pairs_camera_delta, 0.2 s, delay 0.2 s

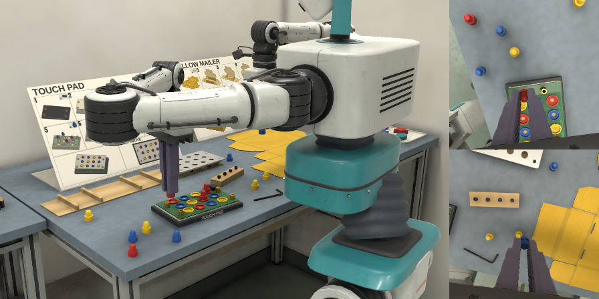R 109 -69 1460, 0 95 31, 63 -24 74, 12. L -126 86 1192, 0 95 30, -61 -24 75, 12. Base. Camera 1354, 0 -95 -30

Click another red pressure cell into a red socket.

R: position x=+0 y=+0 z=+0 grip=-12 | L: position x=+55 y=+4 z=+31 rotation rx=+0.1 ry=+0.2 rz=-0.3 grip=-12 | base forward=+0 left=+0 turn_left=+0.0
